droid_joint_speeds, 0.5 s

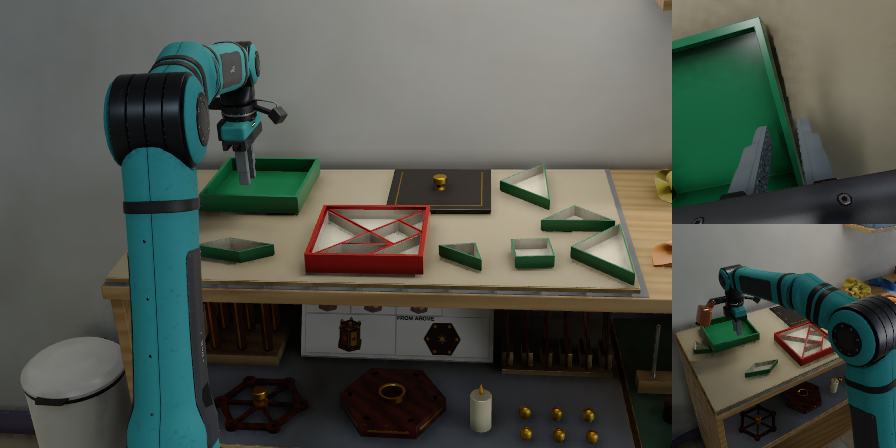R joints -22 15 88 0 77 -82, 753 284 894, 0 0 -100, -97 -24 0, 25. Camera -607 -612 1556, 80 42 -43, 43 -90 -6

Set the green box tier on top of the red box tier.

[-0.01, 0.00, 0.01, -0.01, -0.01, 0.01, 0.77]
